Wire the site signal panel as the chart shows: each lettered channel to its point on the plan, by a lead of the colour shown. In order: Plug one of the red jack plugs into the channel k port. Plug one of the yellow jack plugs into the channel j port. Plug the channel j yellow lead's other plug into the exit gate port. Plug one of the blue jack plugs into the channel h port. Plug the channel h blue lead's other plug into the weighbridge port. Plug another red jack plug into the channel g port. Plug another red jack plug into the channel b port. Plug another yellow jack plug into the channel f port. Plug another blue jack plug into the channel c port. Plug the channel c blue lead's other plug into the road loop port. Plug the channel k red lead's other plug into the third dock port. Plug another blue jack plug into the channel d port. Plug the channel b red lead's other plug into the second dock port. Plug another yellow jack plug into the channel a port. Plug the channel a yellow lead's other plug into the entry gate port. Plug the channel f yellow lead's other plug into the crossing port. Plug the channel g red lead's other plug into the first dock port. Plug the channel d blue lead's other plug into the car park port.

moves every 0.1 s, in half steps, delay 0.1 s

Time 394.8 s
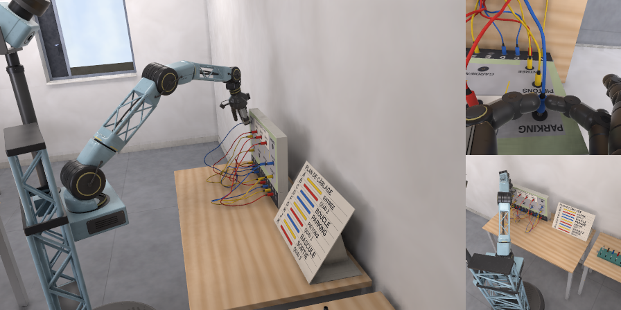C522 R506649738522596515477490597005t500483659i530596676m500512661r470597676e421566637

R501500502t500511493i500499500m500484490r500499500
R501502502500500500500t500504498m500494497
Rt500499500i500501500m500501500r500501500
R500500500i500501500r500501500
R497500500t500499500
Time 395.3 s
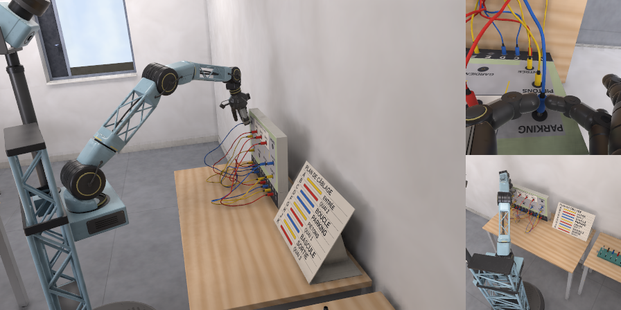C522 R506649739522596515477490597006t500482660i530596676m500512661r470598676e421566638

R496502498t500499500m500502500
R492504496500502497500t500497500m500503500
R488504494500504497500t500502498i500529481m500497499r500527481
R485506497500506497500m500493499
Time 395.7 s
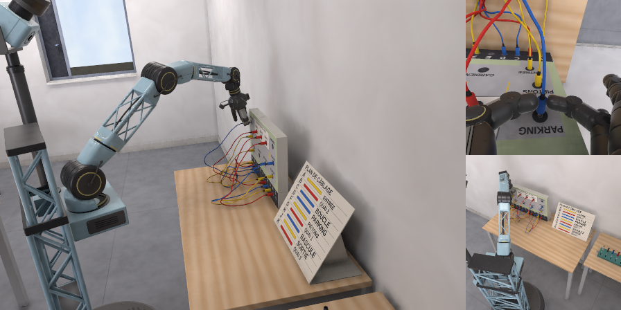C522 R505650738523596515478490597010t500481660i530597676m500515661r470598675e420565637

R490506500t500502499
R494510499500504497500t500501499m500499499
R499508498500504497500t500507497i500500499m500492495r500499501
R502506499t500511494i500495504m500485490r500494505
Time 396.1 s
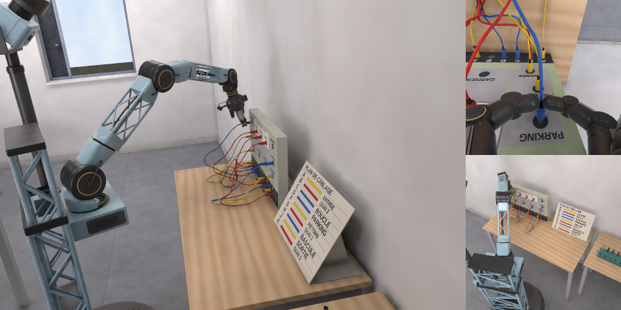C522 R504651738525596515481490598003t500483658i530624658m500510660r470624657e418563637

R506502501t500514492i500491507m500480487r500492506
R514500502i500492506r500492506
R521498504t500512493i500495504r500492506
R529498505i500498501r500492505
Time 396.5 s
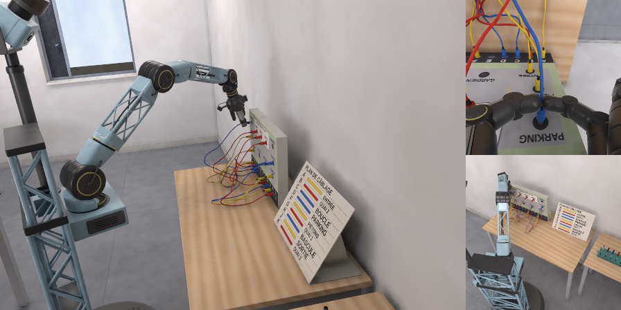C522 R504652738525596515481490598000t500485657i530610669m500508659r470615664e418563638

R534498504r500492505
R532500502r500492505
R527498502i500505497m500482489r500493504
R525498503t500509496i500510493m500487493r500501500
